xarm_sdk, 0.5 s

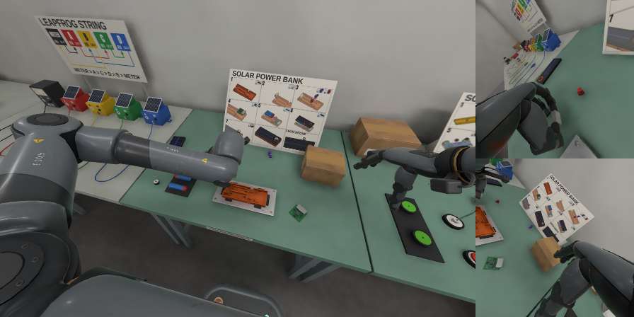R 436 -270 183, 0 0 -100, 94 34 0, 96, tips 17 -13 122, 29 106 123, 6 107 125, -18 107 121. L 481 196 40, 0 0 -100, -36 -93 0, 9, tips 17 -28 107, 25 -63 109, 6 -45 64, -13 -42 57. Base. Camera 128 17 535, 66 14 -74, 21 -98 0
right.set_servo_cartesian([436.4, -270.1, 182.7, 180.0, 0.0, 110.0])
right.set_gripper_position(850)
right.move_thumb(16.9, -12.6, 122.0)
right.move_index(29.1, 106.0, 123.5)
right.move_middle(5.6, 106.9, 124.6)
right.move_ring(-18.0, 106.8, 121.1)
left.set_servo_cartesian([481.5, 196.1, 40.0, -179.8, 0.2, -21.3])
left.set_gripper_position(84)
left.move_thumb(17.0, -27.9, 107.4)
left.move_index(25.4, -62.7, 109.1)
left.move_middle(5.6, -44.9, 63.8)
left.move_ring(-13.5, -42.2, 56.8)
base.move(0.0, 0.0, 0.0)

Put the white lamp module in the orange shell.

right.set_servo_cartesian([436.3, -270.1, 182.9, 179.9, 0.0, 110.0])
right.move_thumb(16.8, -12.6, 122.0)
left.set_servo_cartesian([466.1, 172.4, 45.4, -180.1, 0.0, -42.5])
left.set_gripper_position(0)
left.move_thumb(17.7, -31.6, 106.1)
left.move_index(24.4, -57.0, 106.5)
left.move_middle(5.6, -44.5, 63.8)
left.move_ring(-13.3, -41.9, 57.0)
